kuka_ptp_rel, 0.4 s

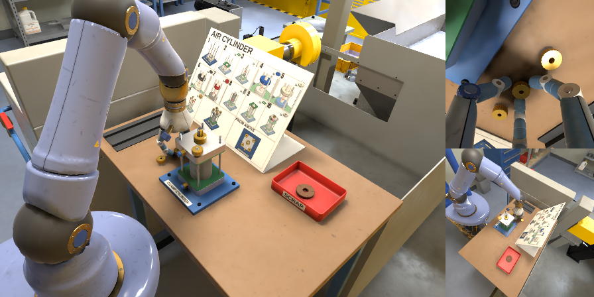R joints -19 31 8 106 -6 43 -62, 468 195 18, 0 0 -100, -4 100 0, 30, tips 0 -23 147, 21 12 147, -20 11 147. Torso joints 503. Base. Camera 1 -407 646, 57 52 -64, 69 -72 3

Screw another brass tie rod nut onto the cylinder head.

PTP_REL {A1 -0.02, A2 0.05, A3 0.00, A4 -0.03, A5 -0.01, A6 -0.01, A7 0.03}
GRIP(17.1)
SET_thumb({thumb_x 0.0, thumb_y 1.2, thumb_z 0.0})
SET_index({index_x -2.5, index_y -1.7, index_z 0.2})
SET_middle({middle_x 1.2, middle_y -0.8, middle_z -0.7})
